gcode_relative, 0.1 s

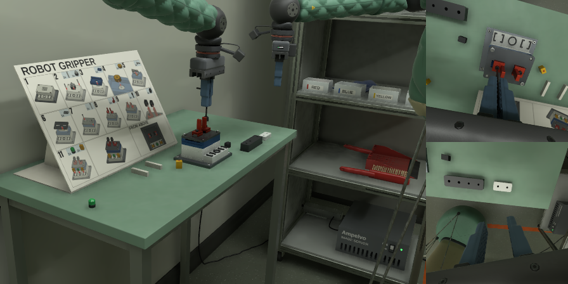R 666 -54 991, 0 0 -100, 68 -73 0, 30. L 678 205 953, 0 0 -100, -40 92 0, 3. Base. Camera -243 906 1224, 74 -59 -32, -61 -79 4

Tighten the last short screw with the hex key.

T2 G91 G1 X-0.2 Y0.1 Z0.4 A0.2 B0.0 C11.4 S0.0
